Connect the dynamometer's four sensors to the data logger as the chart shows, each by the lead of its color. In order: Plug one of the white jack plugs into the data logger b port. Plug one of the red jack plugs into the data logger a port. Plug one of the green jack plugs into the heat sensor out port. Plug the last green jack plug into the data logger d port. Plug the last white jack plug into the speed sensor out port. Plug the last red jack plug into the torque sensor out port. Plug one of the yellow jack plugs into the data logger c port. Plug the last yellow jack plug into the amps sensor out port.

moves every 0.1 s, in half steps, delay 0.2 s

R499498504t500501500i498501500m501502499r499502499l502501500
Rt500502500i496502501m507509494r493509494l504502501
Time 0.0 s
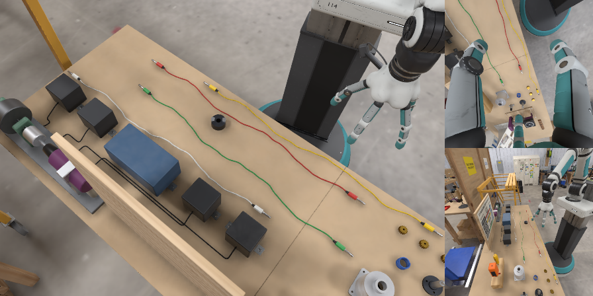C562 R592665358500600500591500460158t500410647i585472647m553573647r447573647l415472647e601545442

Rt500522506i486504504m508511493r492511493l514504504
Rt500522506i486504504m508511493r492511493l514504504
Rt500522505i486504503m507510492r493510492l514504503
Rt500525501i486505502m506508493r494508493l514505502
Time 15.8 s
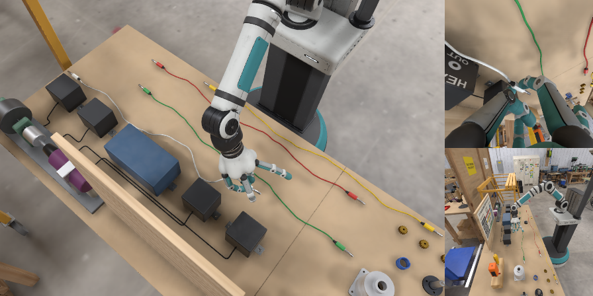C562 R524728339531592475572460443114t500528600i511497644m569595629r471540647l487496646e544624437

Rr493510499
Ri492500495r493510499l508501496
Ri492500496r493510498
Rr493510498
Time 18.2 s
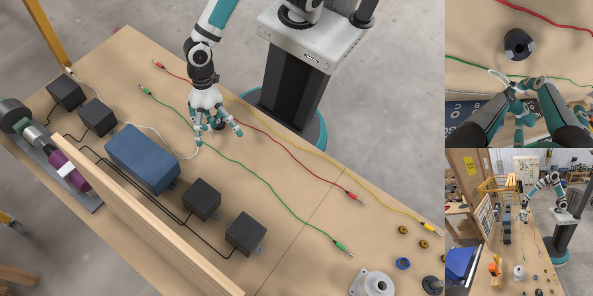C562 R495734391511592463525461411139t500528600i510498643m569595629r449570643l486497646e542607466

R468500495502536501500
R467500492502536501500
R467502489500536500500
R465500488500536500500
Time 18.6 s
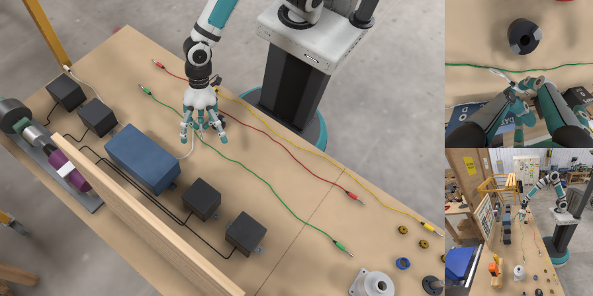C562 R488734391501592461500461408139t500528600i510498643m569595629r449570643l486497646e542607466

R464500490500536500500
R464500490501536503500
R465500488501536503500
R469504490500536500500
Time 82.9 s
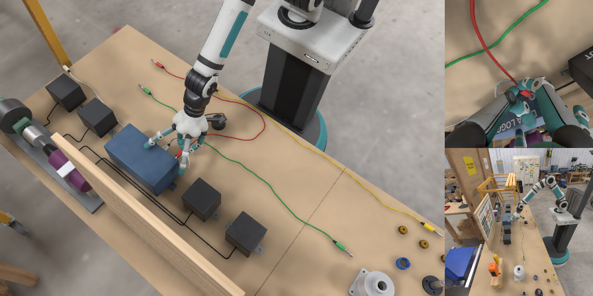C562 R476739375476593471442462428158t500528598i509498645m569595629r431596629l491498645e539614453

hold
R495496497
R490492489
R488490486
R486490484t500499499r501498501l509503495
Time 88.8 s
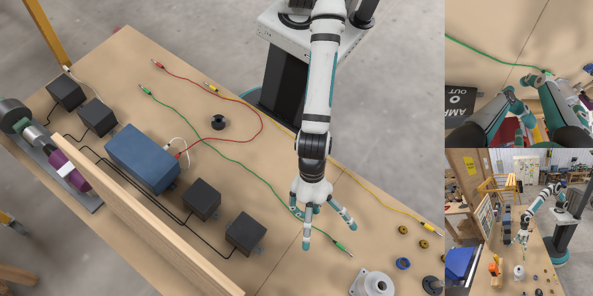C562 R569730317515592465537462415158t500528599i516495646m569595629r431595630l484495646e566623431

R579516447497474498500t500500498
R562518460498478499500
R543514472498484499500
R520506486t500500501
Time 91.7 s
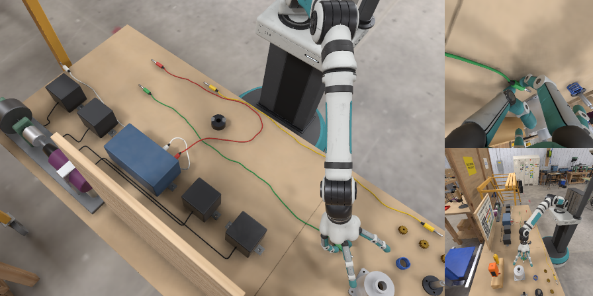C562 R589746301526592469559460430158t500528599i515495647m569595629r431595630l486496647e572648414

Ri491502495
Ri493500497l507500497
Rt500500501i493499497l507499497
hold
Rt500500502i494499497
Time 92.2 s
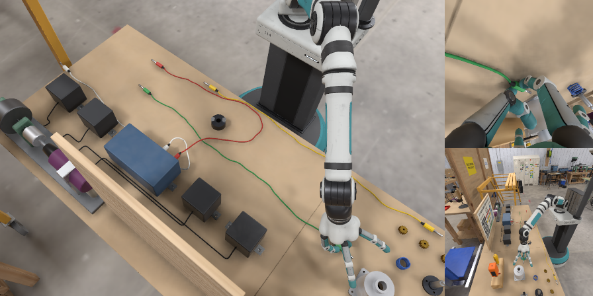C562 R589747300526592470559460430158t500528598i513498646m569595629r431595630l488498646e572649414

hold
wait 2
R495500509500492500500
R491500511500484500500
R487492513500482500500
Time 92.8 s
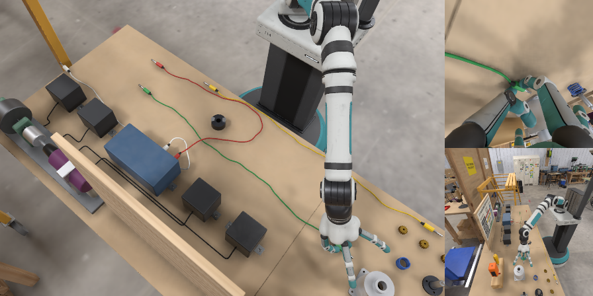C562 R589747300526592470559460430158t500528599i513497646m569595629r431595630l488498646e572649414

R487482513500482500500
R487460513
R487444513500496500500t500500498i492501496
R485444517
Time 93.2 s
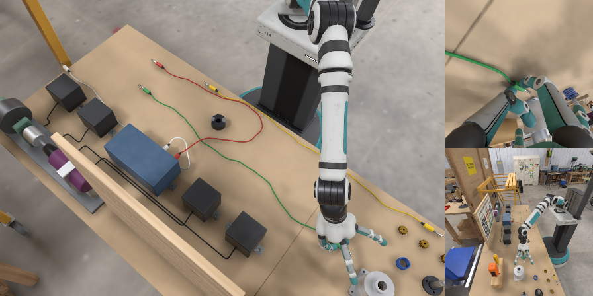C562 R587745302529592473567460437158t500528600i513497646m569595629r431595630l488497646e570648414

R482456517i491502495
R488476512
Rt500500501i491501495
Rt500500502l507501496
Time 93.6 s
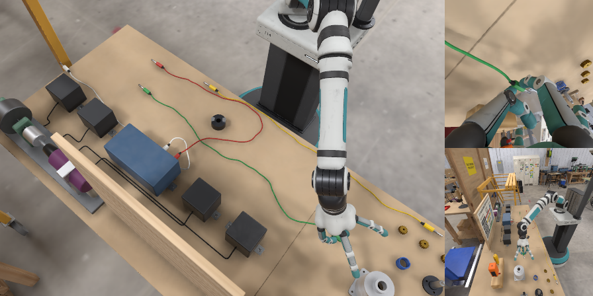C562 R584735305530592473568460439158t500528598i513497646m569595629r431595630l488497646e569641418

R500498504
R500496504
R497496505500502500500
R486498515500508500500
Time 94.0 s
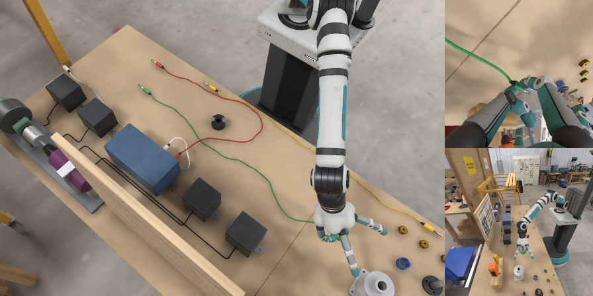C562 R584734305530592474568460439158t500528599i513498645m569595629r431595630l488497646e569640418

R472498527500516500500
R458494542500526500500
R447494552500534500500
R441496555500536500500
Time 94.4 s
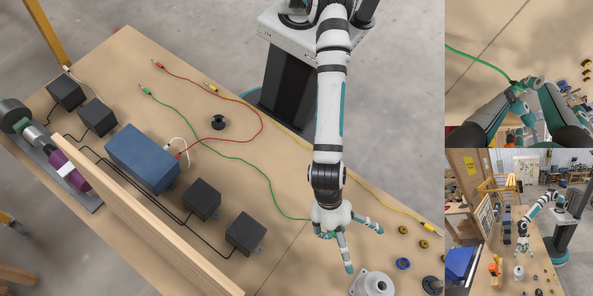C562 R581735308528592472564460434158t500528600i513498645m569595629r431595630l488497646e568637420

R440496557502536501500
R440496557502538501500
R441494555502538501500
R441496555502536501500
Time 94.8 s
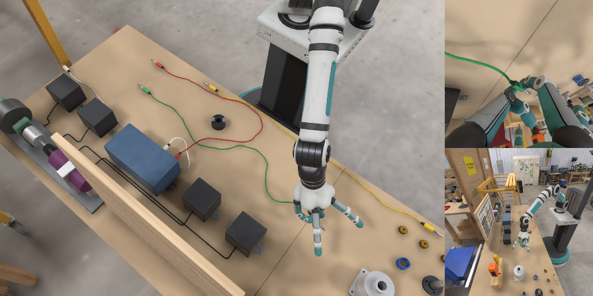C562 R569734319520592466545460420158t500528600i513498645m569595629r431595630l488497646e565626429

R441496555502536501500
R442496556502538501500
R441496558502538501500
R440496557502536501500
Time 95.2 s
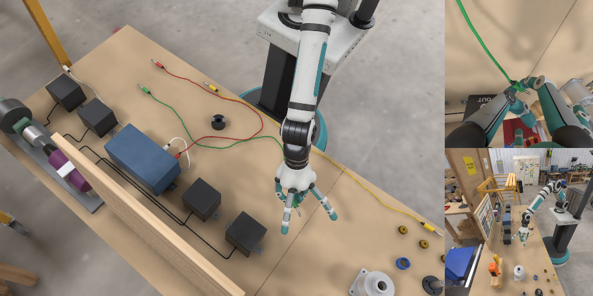C562 R556734330510592462521461410158t500528600i513498645m569595629r431595630l488497646e563618437

R439496554500536500500
R439496554500538500500
R436498555502538501500
R434498546502538501500
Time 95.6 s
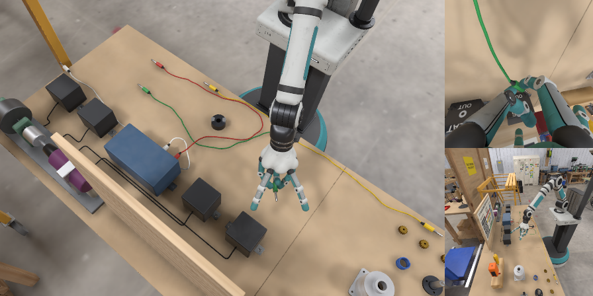C562 R543733342499592461496461408158t500528600i513498645m569595629r431595630l488497646e561613445

R431500536502538501500
R428504522502536501500
R427506512502536501500
R429510506502536501500
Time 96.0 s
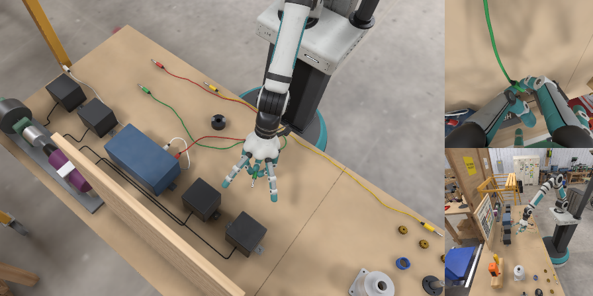C562 R528733351489592464470462412158t500528600i513498645m569595629r431595630l488497646e558610449

R432512503502534501500
R447514503499528502500
R464516501499520502500
R482510503
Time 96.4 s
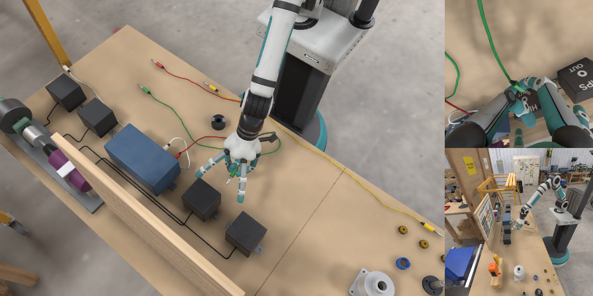C562 R513736353480593469448463423158t500528600i513498645m569595629r431595630l488497646e553613446

hold
hold
hold
R491496492
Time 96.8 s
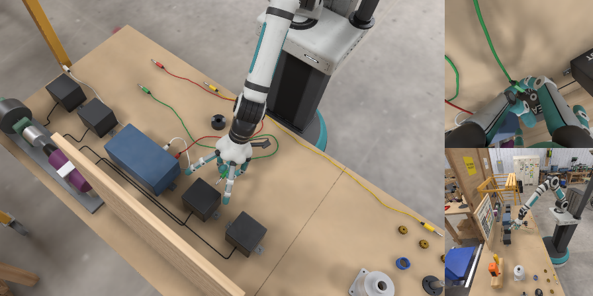C562 R508738353477593471442463428158t500528600i513498645m569595629r431595630l488497646e552615444

R483494482
R483496482
R488498488
R489500491
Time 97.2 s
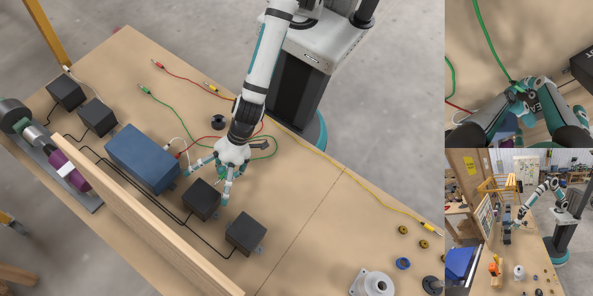C562 R506738351476593471442462428158t500528600i513498645m569595629r431595630l488497646e551616443

R488502493
R490500494
R491498492
R492496490
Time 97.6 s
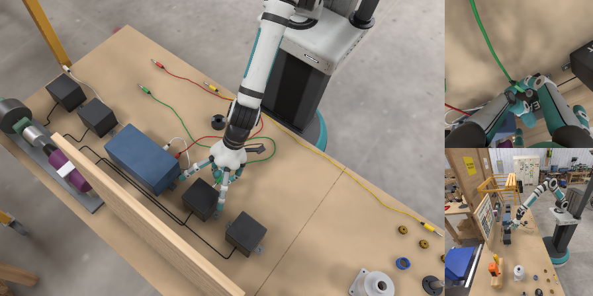C562 R503738348477593471442463428158t500528600i513498645m569595629r431595630l488497646e549618441

R492498490
hold
R495498497
hold
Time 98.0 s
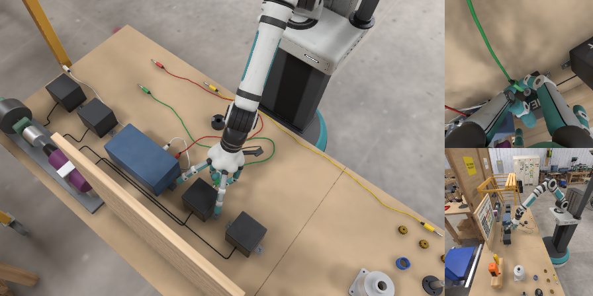C562 R502738346477593471442463427158t500528600i512496645m569595629r431595630l488495646e549619440

hold
Rt500500498i505498500l497499500
Rt500500499l496499500
Ri505499500l495498500
Rt500500502i505499500l497499501
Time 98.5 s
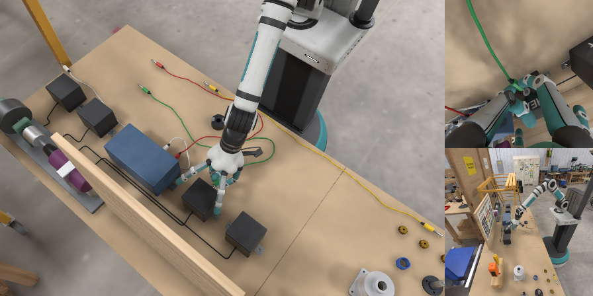C562 R502738346477593471442463427158t500528599i513494645m569595629r431595630l488494646e548620440

Rt500500501i501500501l500500501
Rt500500499i498501501l501501501
Ri497502501l501502500
hold
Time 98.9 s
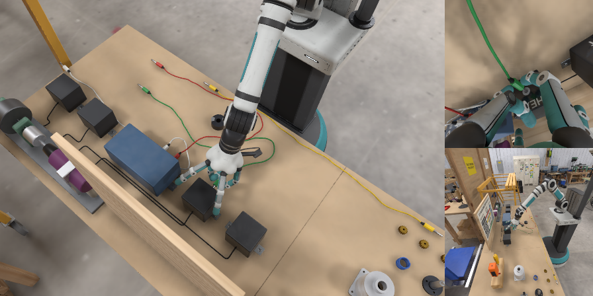C562 R501738345476593471442463428158t500528600i519493645m569595629r431595630l484493647e548620440

hold
R509498512t500500502
R518500525
R522500530t500500501
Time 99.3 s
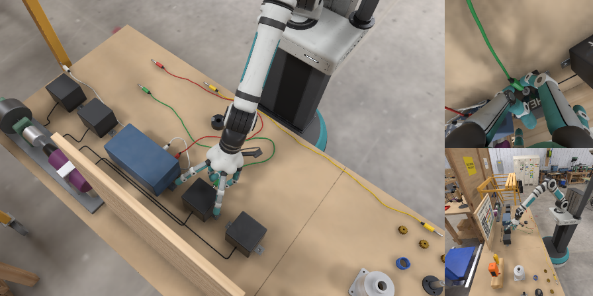C562 R501738345476593471442463428158t500528598i516494647m569595629r431595630l484495647e548620440

R519502526t500500498
R511500516
hold
R501498503t500500501
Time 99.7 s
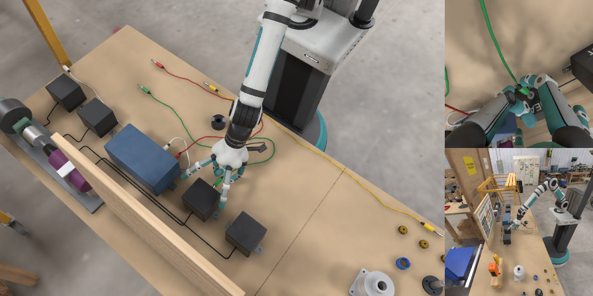C562 R506739351476593471442462428158t500528598i516495646m569595629r431595630l484495647e551617443

hold
Rt500500502i494502500l506502500
Ri492503498l509503497
Rt500500499i491503497l510503496
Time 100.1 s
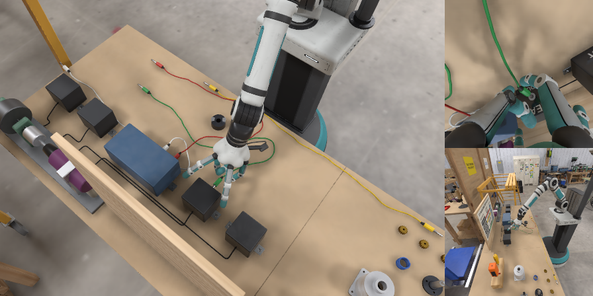C562 R506739351476593471442462428158t500528599i516495646m569595629r431595630l485495647e551616443

Ri490503495l511504494
Ri490503495l511504493
Ri489504493l511503493
Rt500500501
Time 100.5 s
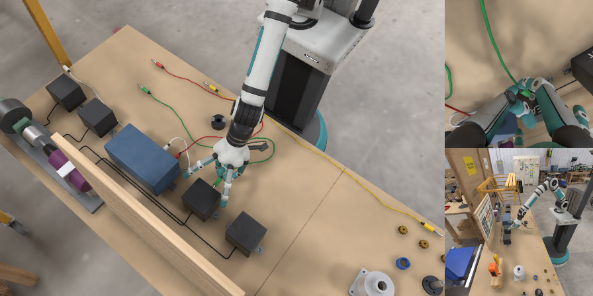C562 R506739351476593471442463428158t500528598i509497645m569595629r431595630l491498645e551616443

Rt500500502
Rt500500501
Rt500500499i490502494
Rt500500498
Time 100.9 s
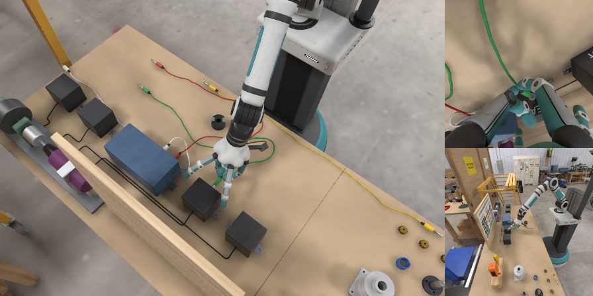C562 R506739351476593471442463428158t500528598i509498645m569595629r431595630l491499645e551616443

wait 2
R493496496
R488492488500498500500
R486492484
R486492484
R484490483
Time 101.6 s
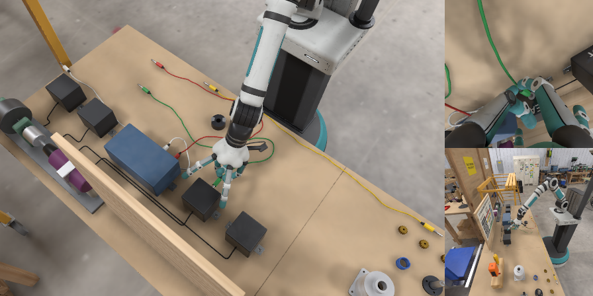C562 R505738350477593471443463427158t500528598i509496645m569595629r431595630l492497645e550617442

R484488481
R483490478t500500501
R485494482
R483494482t500500502
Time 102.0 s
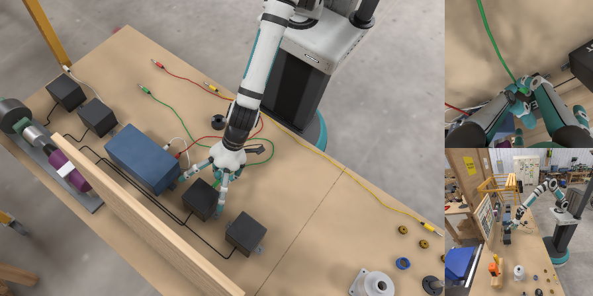C562 R503737347477593472443464427158t500528598i509492646m569595629r431595630l493493645e549619440

R483494482
Rt500500499l509509494
hold
R496500500
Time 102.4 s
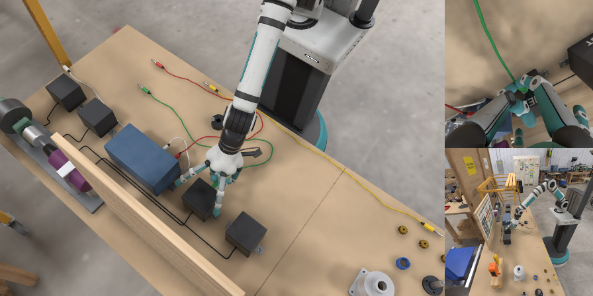C562 R501737344477593472442464427158t500528600i509491646m569595629r431595630l493491645e548620439

R502502508
R508504514497500501500
R509504515
R507502511t500500501i490502494l509503494
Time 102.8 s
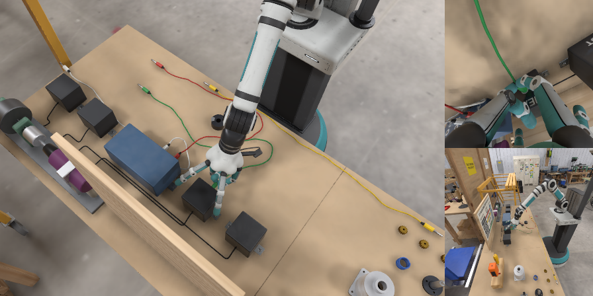C562 R502737345477593471443463427158t500528598i509494646m569595629r431595630l493494645e548620439

Rt500500499i491499495l509500495
Ri492498496l509498495
hold
Rt500500501l508499496
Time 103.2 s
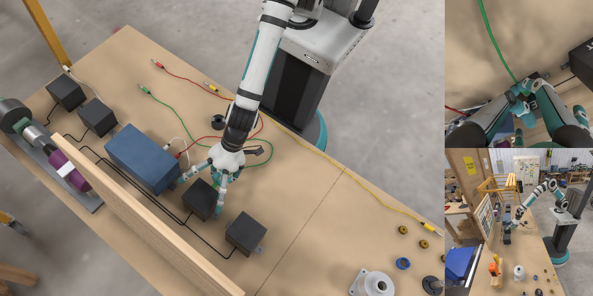C562 R503738347477593471443463427158t500528598i508499644m569595629r431595630l493500644e549619440

Rt500500502i506498501l494498501
hold
Ri506498501
Rt500500499i506498501l494498501
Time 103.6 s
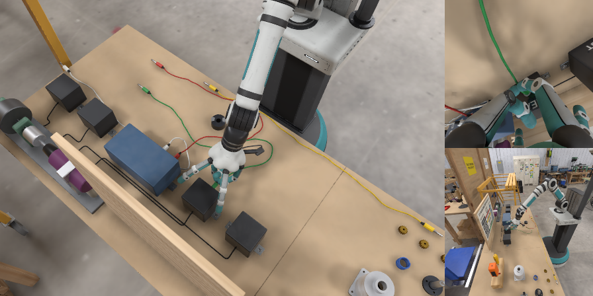C562 R503738347477593471443463427158t500528599i508498643m569595629r431595630l493498643e549619441

Ri505498502l494498502
Ri503498502l496498502
hold
Rt500500502
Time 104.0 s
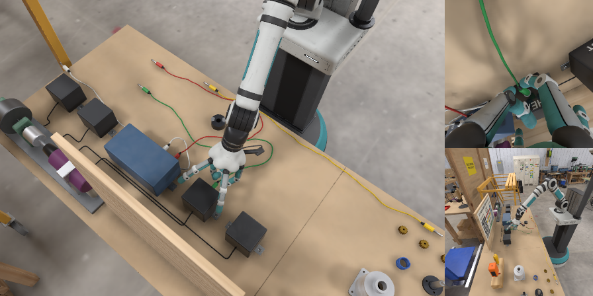C562 R503738347477593471443463427158t500528598i515496645m569595629r431595630l486496645e549619441

hold
Rt500500501
Rt500500498
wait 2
R505478510t500500501
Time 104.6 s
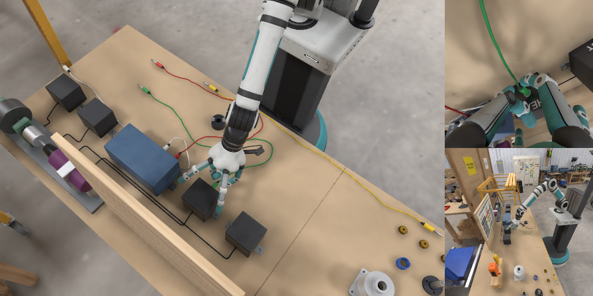C562 R503738347477593471443463427158t500528599i516495646m569595629r431595630l484495646e549619441

R512462519500502500500
R521460531500512500500t500500502
R522472544500524500500t500500501
R504480559500532500500t500500498
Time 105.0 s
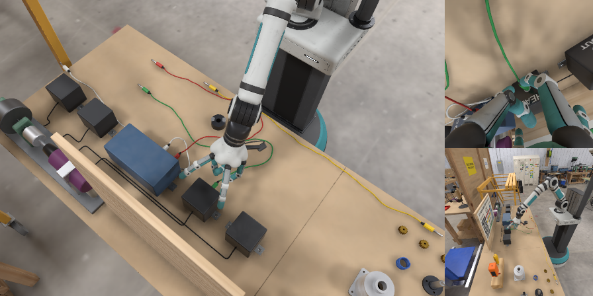C562 R505733350476593472440463429158t500528600i516495646m569595629r431595630l484495646e552615445

R478486571500536500500
R452494579500538500500t500500499
R437498581500538500500
R430498579501538503500t500500502
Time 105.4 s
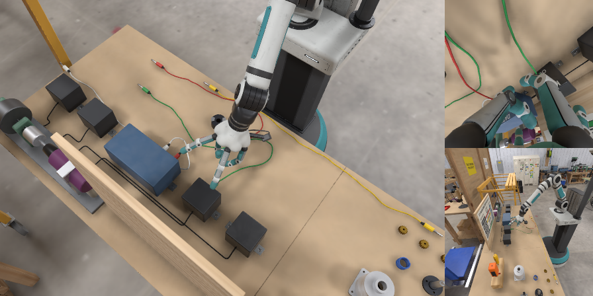C562 R503730362470593477426462444158t500528598i516495646m569595629r431595630l484495646e554610451

R430498577501538503500
R433498576502538501500
R433498576502538501500t500500498
R431500575502538501500
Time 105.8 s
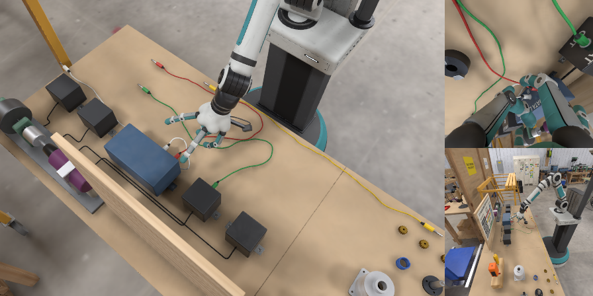C562 R487730381464593488412462470158t500528600i516495646m569595629r431595630l484495646e550608457

R431500575499538502500
R431498575499538502500t500500501
R430498577502538501500t500500502
R430498577502538501500t500500502
